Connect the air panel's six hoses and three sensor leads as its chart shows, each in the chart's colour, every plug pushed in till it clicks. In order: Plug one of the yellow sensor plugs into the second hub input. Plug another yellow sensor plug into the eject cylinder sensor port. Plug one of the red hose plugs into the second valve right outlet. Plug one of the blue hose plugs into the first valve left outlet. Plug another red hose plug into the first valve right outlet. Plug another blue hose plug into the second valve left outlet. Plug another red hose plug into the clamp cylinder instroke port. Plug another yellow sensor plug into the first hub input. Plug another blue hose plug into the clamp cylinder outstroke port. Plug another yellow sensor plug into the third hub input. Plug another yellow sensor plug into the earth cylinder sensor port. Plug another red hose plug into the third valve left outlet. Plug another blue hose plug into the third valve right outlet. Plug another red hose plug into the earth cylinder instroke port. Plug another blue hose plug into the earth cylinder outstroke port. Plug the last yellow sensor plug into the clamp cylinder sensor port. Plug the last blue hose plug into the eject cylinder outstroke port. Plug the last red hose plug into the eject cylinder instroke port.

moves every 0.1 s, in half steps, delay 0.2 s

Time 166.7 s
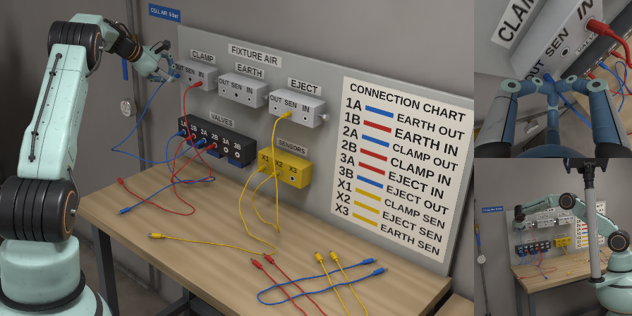C526 R447635659562563547470574440001t500495630i509506633m492505633e411579544

R518502516i489493493
hold
R511504509
R504504499m511492493
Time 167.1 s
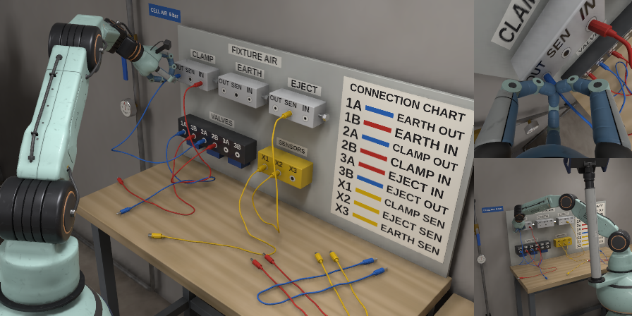C526 R447635659562563547470574440002t500495630i510507632m492507633e411580545

R499504494
R497502492
R497500492
Ri491496493m510495493
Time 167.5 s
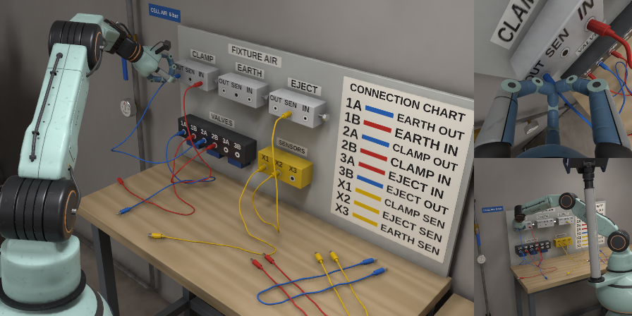C526 R447635659562563548470575440001t500494630i509504633m492504633e411577543

Ri490495492m512495491
Rt500505497
hold
hold
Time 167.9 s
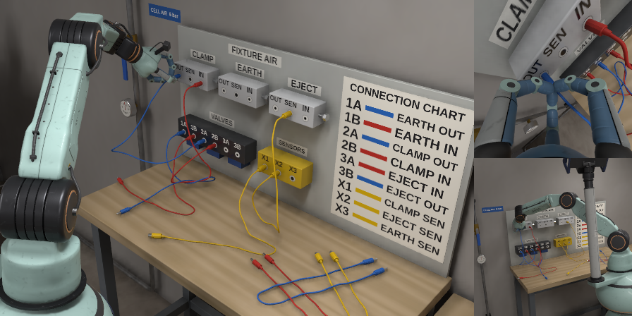C526 R447635658562563548470575440001t500493631i509503633m492503634e411577543

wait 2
Rt500502498i492497493m509496493
Rt500496500i499501497m501501496
Rt500490502i505505499m494505499
Rt500489502i507506500m493507499
Ri508506501m492506501
Ri504503501m496503501
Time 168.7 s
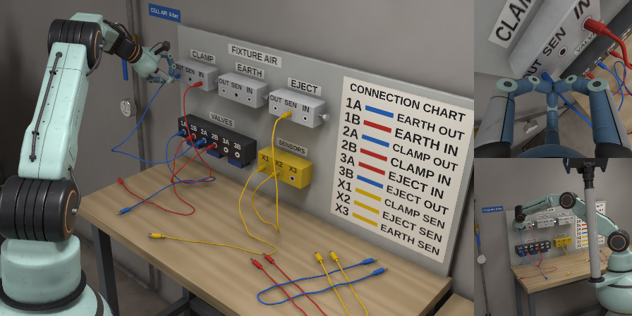C526 R447635658562563548470575440012t500485632i512507632m488506632e411577543

Rt500499500
hold
R484486486
R461468467498498500500
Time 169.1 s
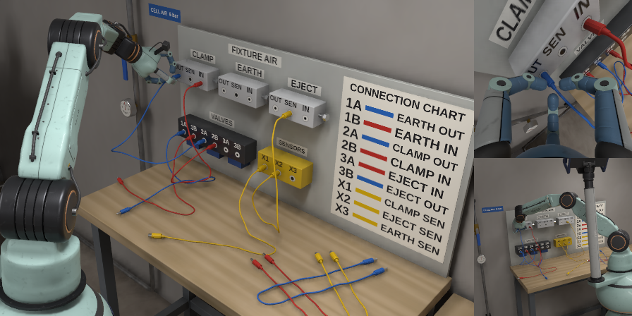C526 R446635657562563547470575440021t500481633i516510633m484509633e411577543

R456456441496492497500
R470456421493484493500
R488462405491476491500
R500470391489470489500
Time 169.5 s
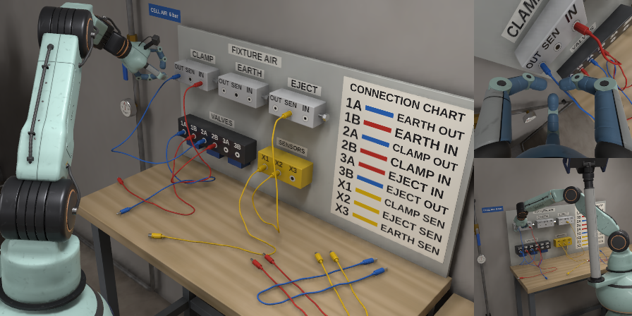C526 R439626644560562551479574436021t500481633i516510633m484509633e409565532

R515482383488466487500
R529492381490466485500
R542502384490468487500
R550510387489470489500
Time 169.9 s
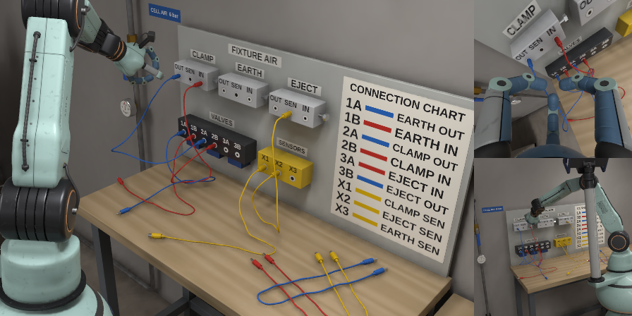C526 R441622623553560560500571429021t500481633i516510633m484509633e414549506

R557514394489476491500
R562518399489480493500
R564522403492486499500
R568528403495494505500
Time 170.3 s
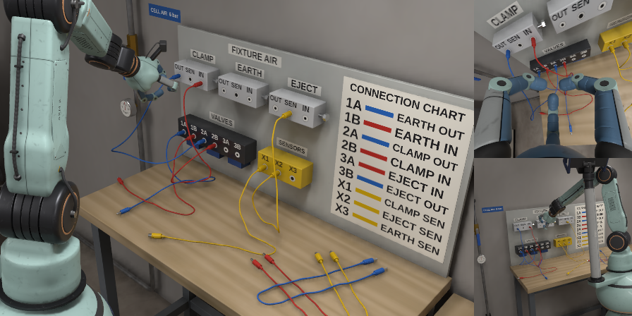C526 R453625599545561565519565426021t500481633i516510633m484509633e416542485

R569530406495502511500
R571534410498508516500
R574538414501514520500
R576544418501516522500
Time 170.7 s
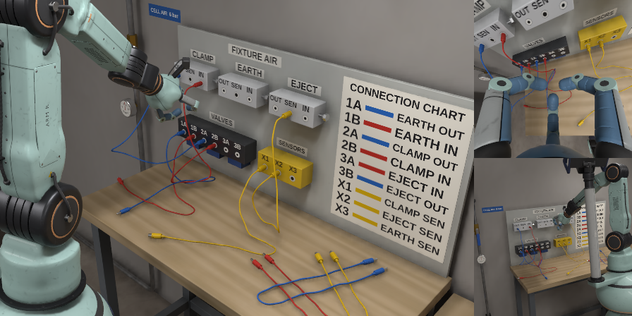C526 R468631579540565565515565425021t500481633i516510633m484509633e413541473

R579546421501518522500
R583548423503518522500
R581548427501514520500
R584550429500510518500
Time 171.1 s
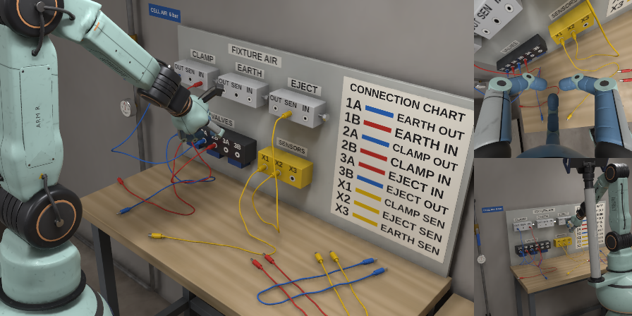C526 R487642559535571561493567426021t500481633i516510633m484509633e414541476

R584554431498504516500
R584556435496498513500
R585558439495492511500
R587558440497488510500
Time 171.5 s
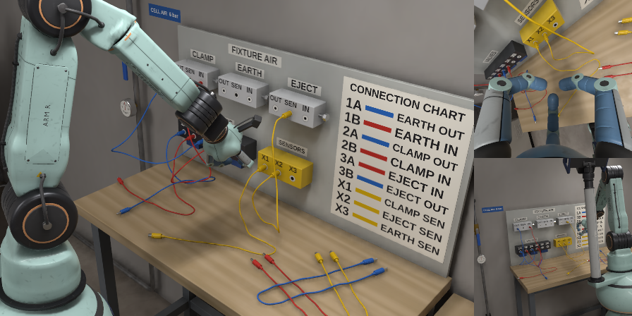C526 R502652546528575560485565425021t500481633i516510633m484509633e428544484

R589562442498484512500
R588566446499480510500
R587572453499478508500
R585574459501478508500
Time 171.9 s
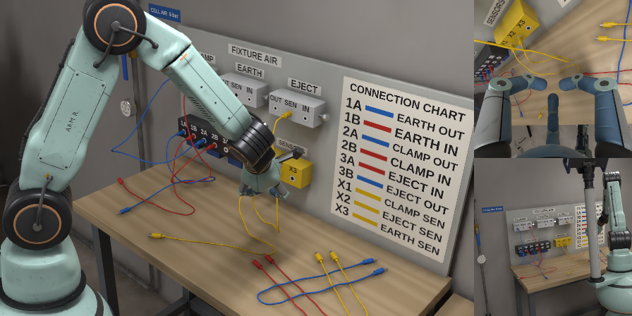C526 R521665534514578561489563423021t500481633i516510633m484509633e453554486

R584578465501476506500
R585582471502474504500
R582584479502474500500
R579588488502474498500
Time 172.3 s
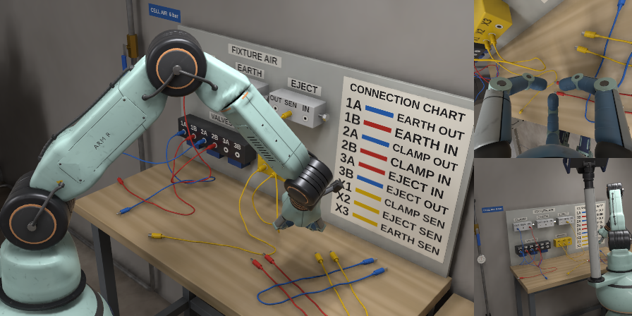C526 R539682526498578563500563422021t500481633i516510633m484509633e477574483

R563590502502478498500
R546588512501482496500
R526562513
R509524509
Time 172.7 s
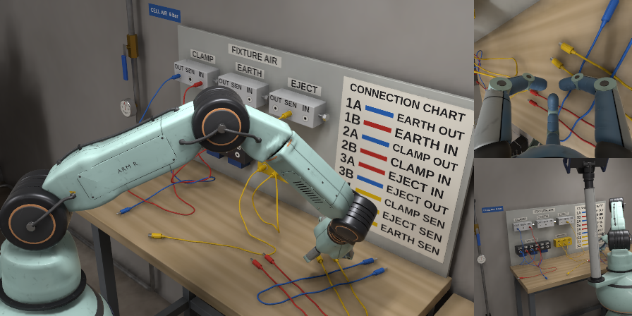C526 R553704525486577562515564424021t500481633i516510633m484509633e493599482

R501502504500500498500
hold
hold
R496514519500502500500
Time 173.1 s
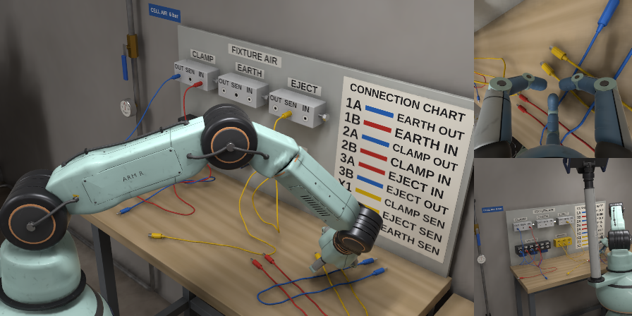C526 R554705526487577562516563424021t500481633i516510633m484509633e494603483

R490528536500504500500
R491534537
R493528527
R496526519
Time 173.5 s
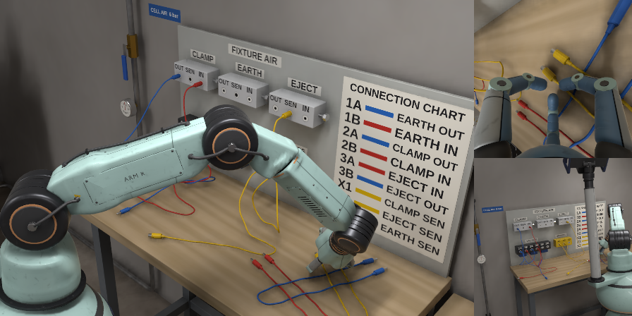C526 R552711532487577562515563424021t500481633i516510633m484509633e494605486

R497522510
R499514504
Rt500506500i496498500m504498500
Rm504498500
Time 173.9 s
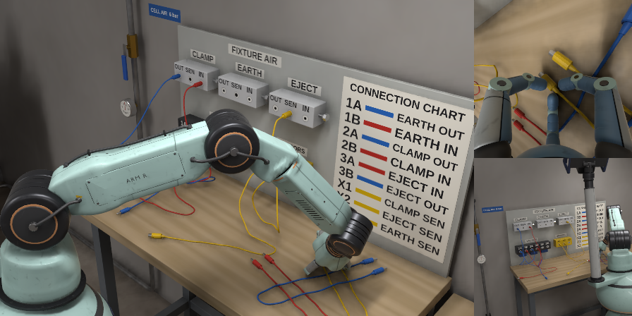C526 R552713534488577562515563424020t500481633i516508632m484508632e495607487

Rm504499500
Rt500499500i495499500m505499500
Ri495499500m505498500
Rm502500500
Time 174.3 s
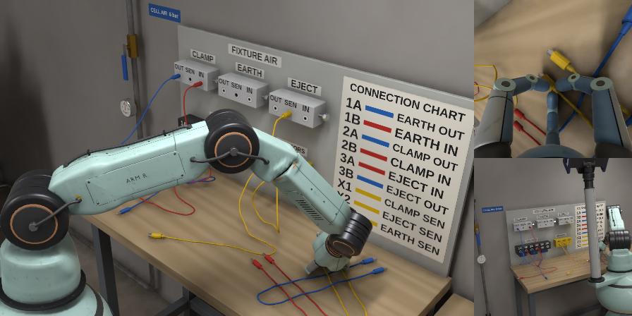C526 R552714534488577562515563424011t500486632i512506632m488506632e495607488

Ri495499500m499501500
Rt500503499i497500498m503499498
R498504502t500505498i496499497m505498497
R498502502
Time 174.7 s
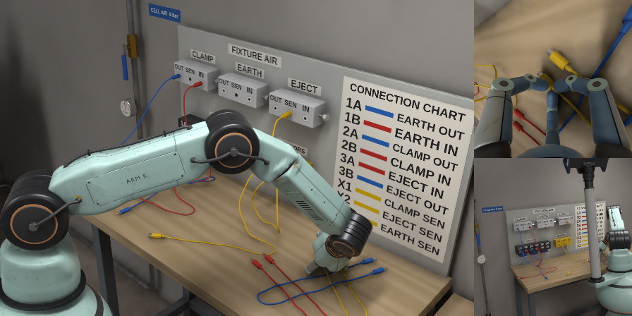C526 R552714534488577562515563424009t500484633i509504632m489505632e495608487

R498500502
R500494500i496499497
R500486500i495498497m506497497
R500468500t500503498i494498496m506497496
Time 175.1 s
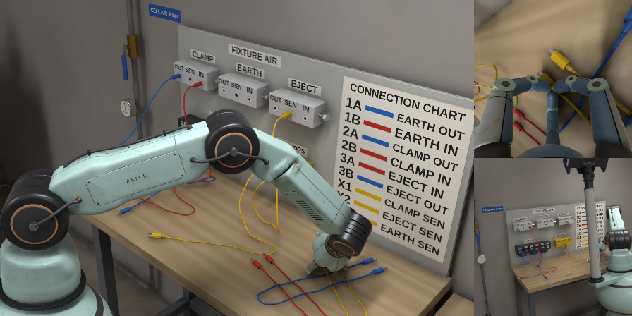C526 R552713534488577562515563424006t500487631i509504632m490505632e495607488

R500454500i494497496m507497496
R500466500t500503498i493497495m507497495
Rt500504499i492496495m508496495
Rt500503499i491497494m509497494
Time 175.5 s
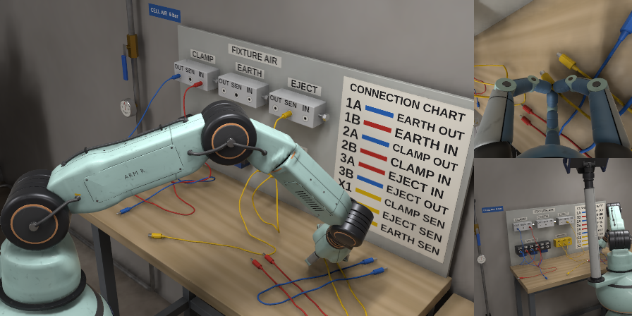C526 R552706534488577562515563424003t500490630i509503632m491503632e493602487

hold
Rt500502499i490497494m510497494
R498486502502506500500
R493448509507524505500
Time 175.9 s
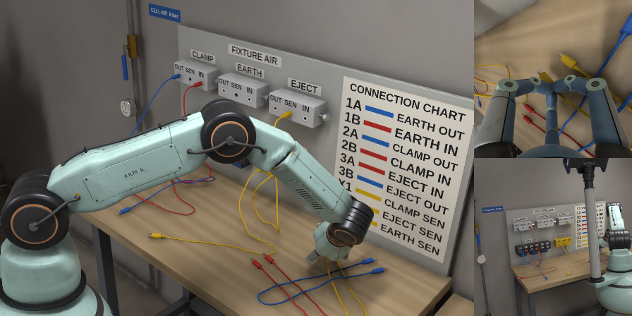C526 R552706534488577562514564424001t500491629i509502632m491503632e493602487

R484418516509544509500t500503499
R475422525514564514500
R470442536516574518500
R467458543516574518500i490496493m510496493
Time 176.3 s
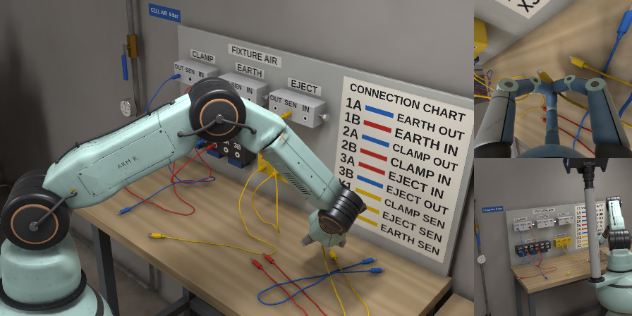C526 R548691539507571570481570431001t500492630i509503632m491503632e485586488

R464466547514570516500
R459474554512558513500
R455482560509542509500
R454490564505526505500
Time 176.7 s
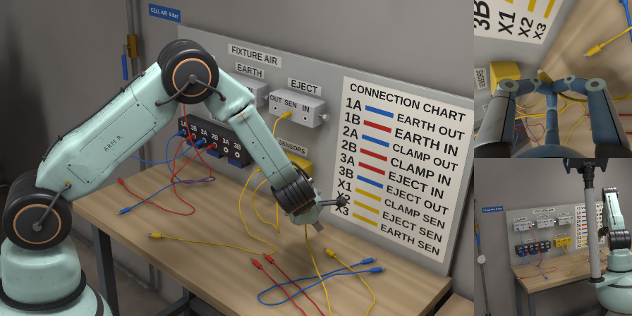C526 R542684548531567568448572454001t500492630i508503632m492503632e473572494

R454494566502514504500
R454496566
R456498564500502500500
R456500562
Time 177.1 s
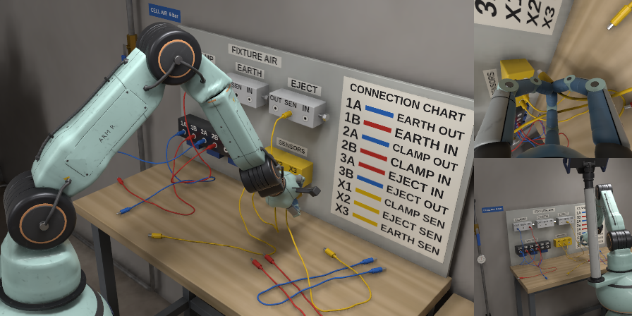C526 R531683564538566565440571463001t500492630i508502632m492503632e465569502

R461500555
R478500531
hold
R500500500
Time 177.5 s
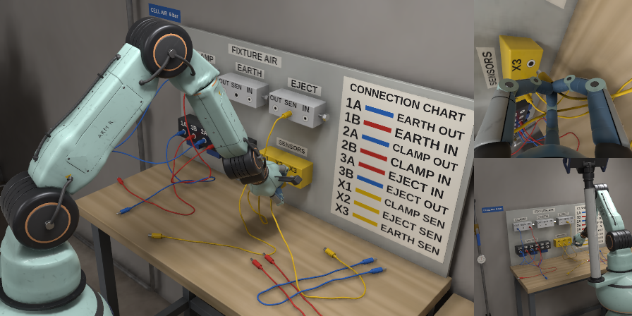C526 R524683573538566564440571463001t500492630i508502632m492503632e461568508

hold
R502500502
R509498509500500502500
R516498514498500502500
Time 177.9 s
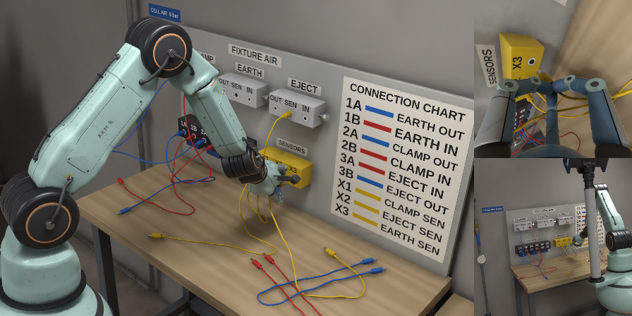C526 R525683573538566565440571463001t500492630i508502632m492503632e461568508

R520498518496502502500
R520496516
R511498509
R504500501
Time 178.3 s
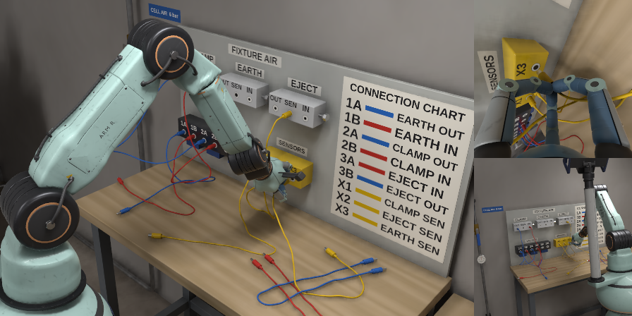C526 R529682577538568563439569462001t500492630i508502632m492503632e462570509

hold
hold
hold
hold
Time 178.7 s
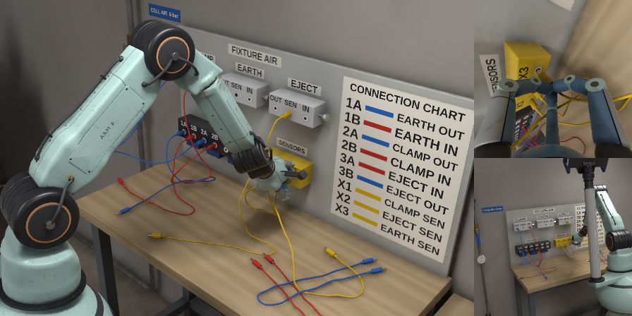C526 R529682577538568563439569462001t500492630i508502632m492503632e462570509

hold
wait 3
R502502504
R503502506
R503504508
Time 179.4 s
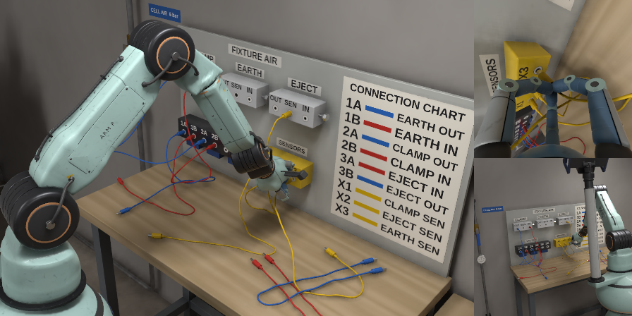C526 R529682577538568563439569462001t500492630i508502632m492503632e462570509

R503504508
R503502508
R505498505
hold
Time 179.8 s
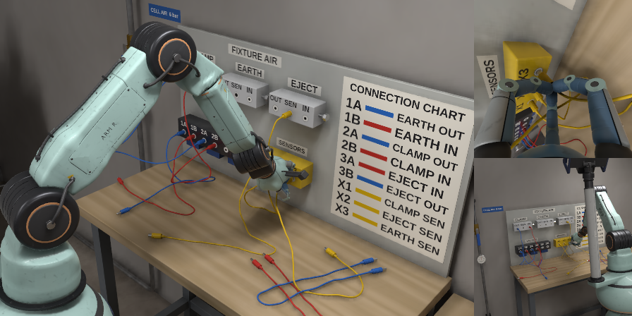C526 R530683578538568563439569462001t500492630i508503632m492503632e463571510

hold
hold
R505500505
R509500507
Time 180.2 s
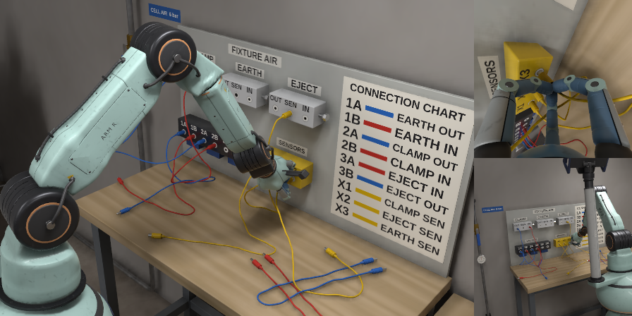C526 R530683578538568563439569462001t500492630i508503632m492503632e463571510

R509500509
R509500509
R510500513500500500500
R514500516
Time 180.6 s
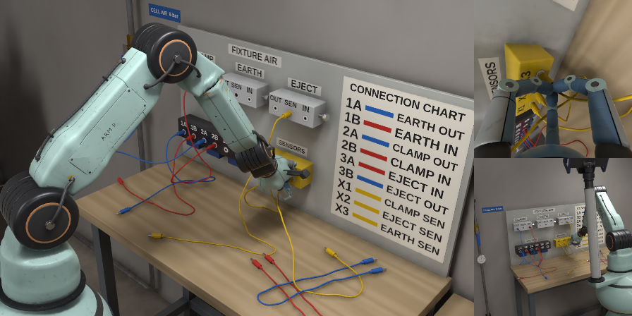C526 R531683579538568563439569462001t500492630i509503632m492504632e463572510

R514500518
R514500516
R516500516
R516500518
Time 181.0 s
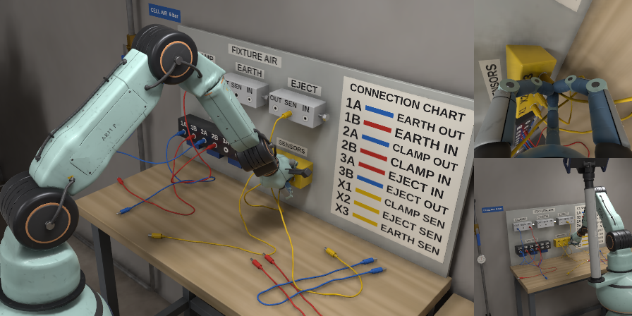C526 R532683580537568563438569462001t500494628i509505632m491506632e464573511

hold
R514502514
R507502507
R500502500
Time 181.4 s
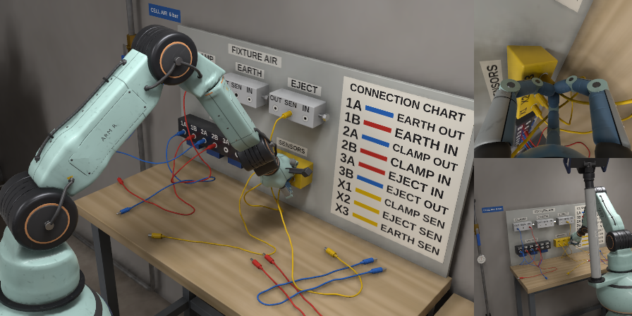C526 R532683581537568563438569462001t500494628i509505632m491506631e464573511

R497502494
R495502493
R495500495
R498500496
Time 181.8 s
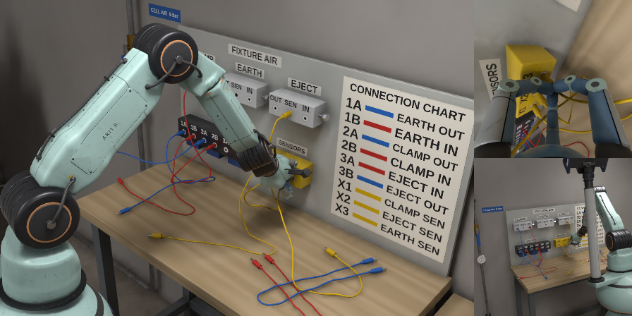C526 R531683580538568563439569462001t500492630i508502632m491503632e463572511

hold
hold
hold
Rt500502499i491498494m509497494
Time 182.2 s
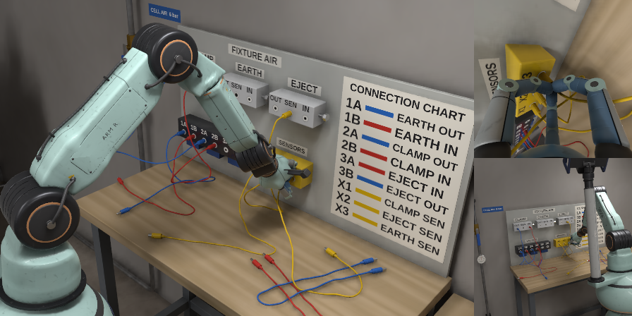C526 R531683580538568563439569462001t500492630i508502633m491503633e463572511

Rt500497501i497501497m503501497
Rt500492502i505506499m495505499
Rt500490503i508507500m493507500
Ri509508501m492507501
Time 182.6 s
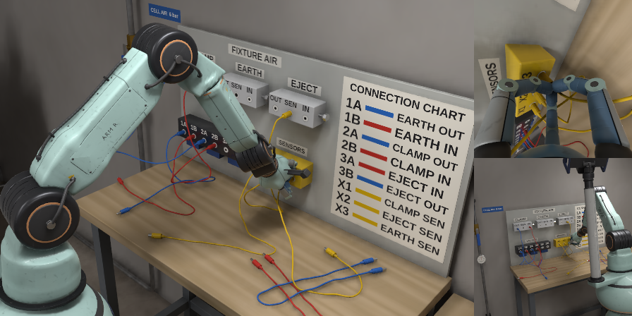C526 R531683579538568563439569462006t500487631i509504631m490505631e463572511

Ri505504501m495504501
Rt500499500m498501500
hold
R492490485i500499500
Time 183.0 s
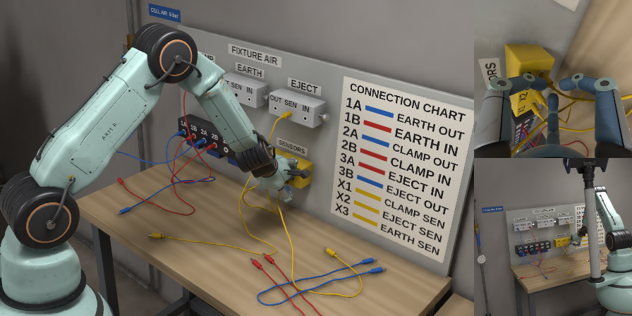C526 R531683579538568563439569462021t500481633i516510632m484510632e463572510

R477472461500498500500
R478460436498492498500
R492464424496480497500
R514476424495468495500
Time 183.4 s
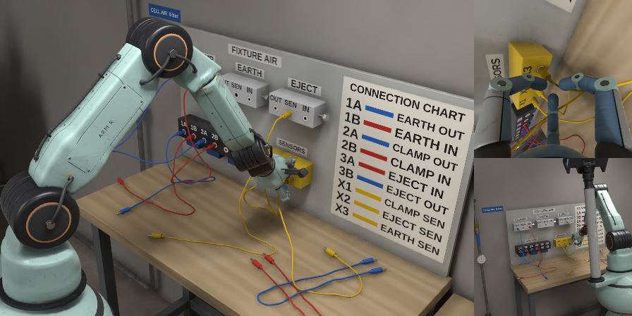C526 R527677569536568564441570459021t500481633i516509632m484509632e460566505

R535488425493460493500
R553500425491452493500
R565510427489444491500
R574522430489440489500
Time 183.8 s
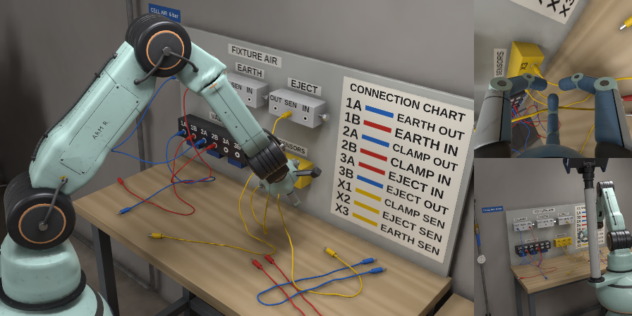C526 R534675555521569569458570442021t500481633i516509632m484509632e465566495

R580532433489438489500
R583542439489438489500
R582550449490440487500
R578558460490446487500
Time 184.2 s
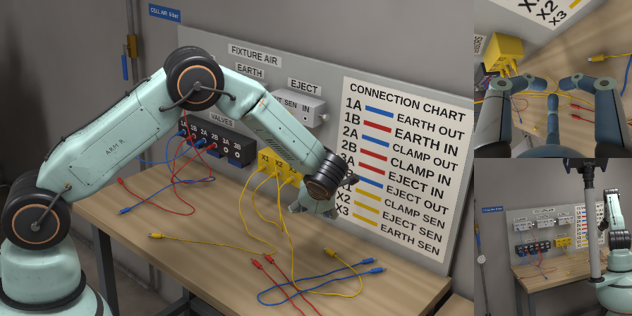C526 R550681541495575566495566425021t500481633i516509632m484509632e483583489

R569564469491450489500
R550572481493460491500
R532584496497472492500
R515566506499486496500
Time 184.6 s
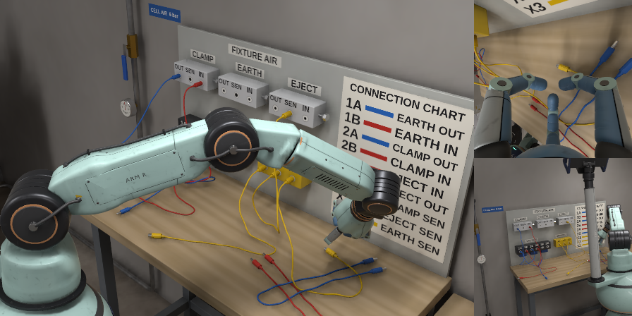C526 R564698533476580555530559425021t500481633i516509632m484509632e497615486

R505532505500494498500
R502506502
hold
hold
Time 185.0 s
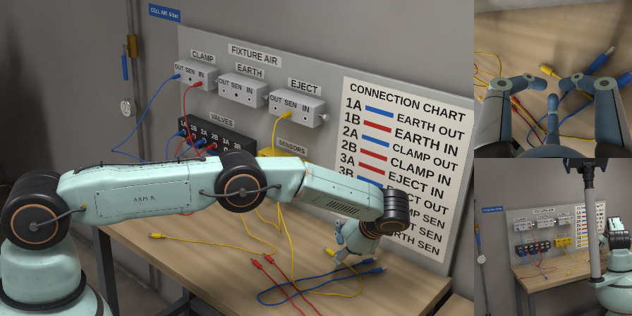C526 R565704534475581553535559427021t500481633i516509632m484509632e499628487

hold
hold
hold
R494516517500498500500
R488534530500496500500
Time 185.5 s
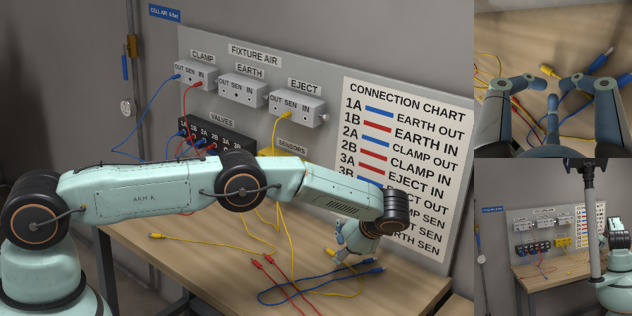C526 R565704534475581553534559427021t500481633i516509632m484509632e499628487

R486538530500496500500
R491532523
R494528515500498500500
R495524509
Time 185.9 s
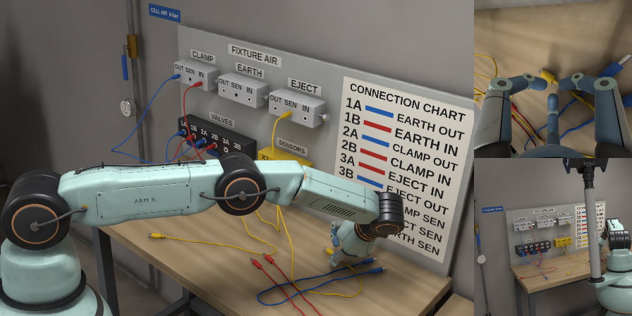C526 R563710539474581553536559428021t500481633i516509632m484509632e498633490

R499514504
hold
Rt500505500i496499501m504499501
hold
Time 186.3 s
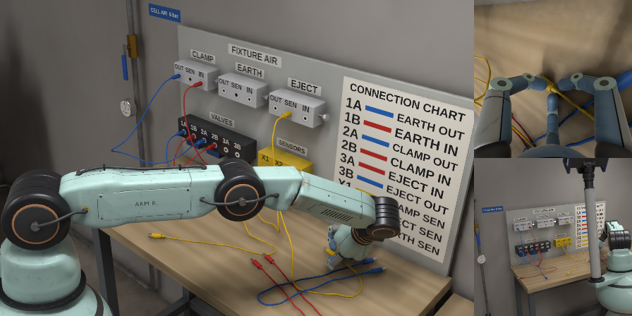C526 R562714540473581552537559428020t500481633i516508632m484508632e498636490

Rt500505500
R498508500t500499500i495498500m505498500
Ri495498500m501500500
Ri495497500
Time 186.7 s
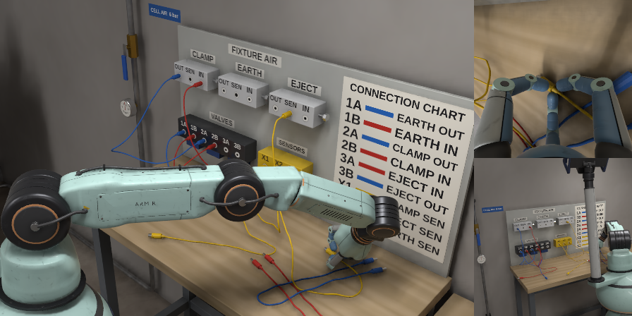C526 R562714541473581552537559428013t500485632i512507633m487507633e498636490

Ri495498500
R500504502i499500499
Rt500503499i496498497m505499498
R500502502t500504498i496498496m506498497
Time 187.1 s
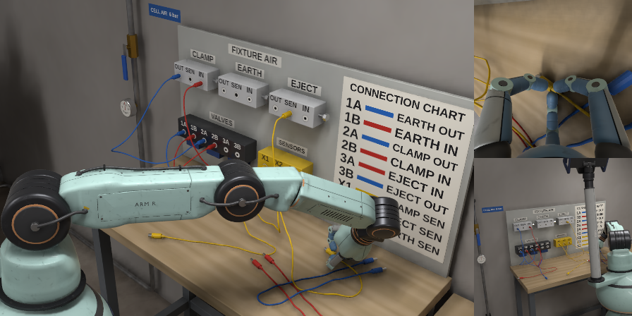C526 R562714541473581552537559428010t500483632i508504633m487506633e498636490

R498498502
R500492502
R500476500t500503499i495498496m506497496
R500456498t500503499i494497495m506497496
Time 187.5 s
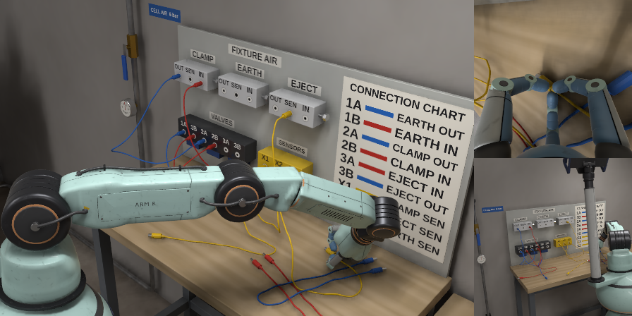C526 R562713541473581552537559428006t500486631i508504632m489505632e498635491

R500456498i493497495m507497496
Rt500503499i492496495
R500498500t500504499i491496494m508496495
Rt500504498i490496493m509496494
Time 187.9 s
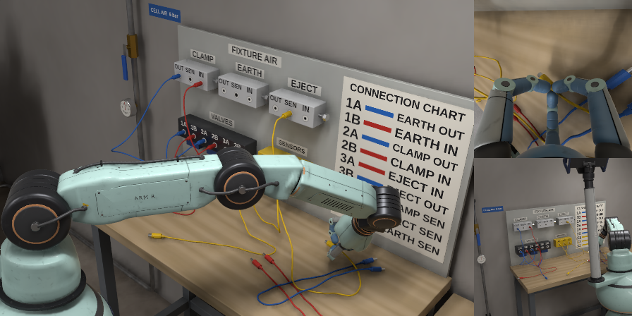C526 R562706541473581553537559428005t500488630i508503632m490505632e498628491

Rt500503499i490496493m510496494
Rt500503499
R498494498
R479470493i489497493
